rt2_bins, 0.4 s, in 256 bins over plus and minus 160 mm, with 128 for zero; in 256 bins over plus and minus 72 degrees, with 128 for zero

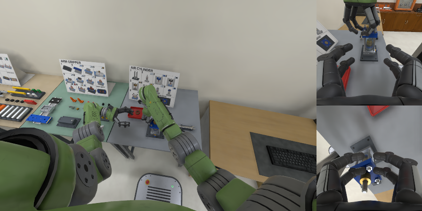R 491 121 148, 0 -1 -100, 89 -45 0, 15, tips 18 -16 131, 18 15 131, -18 16 130, -18 -15 131. L 461 259 160, 0 -97 -26, -100 0 0, 72, tips 18 44 147, 18 -44 147, -18 -43 147, -18 44 146. Base. Camera 106 13 843, 58 8 -81, 14 -99 0

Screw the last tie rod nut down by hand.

0 128 128 128 128 128 129 243 128 132 128 128 124 128 128 124 128 128 132 128 128 128 128 128 128 128 110 128 128 128 128 128 128 128 128 128 128 128 128 128 128 128
